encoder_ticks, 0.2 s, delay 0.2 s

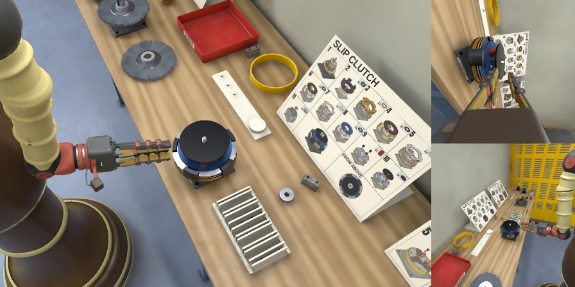R joints 16 28 82 86 -24 -93 -96, 521 -25 156, 97 14 -21, 20 3 98, 24. Torso joints 409. Base. Camera 609 -535 962, 5 53 -84, 99 -10 0
2231,2364,2981,3027,1778,992,950,24,409,0,0,2048

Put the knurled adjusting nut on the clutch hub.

2118,2222,2874,3188,1984,1217,1013,27,409,0,0,2048
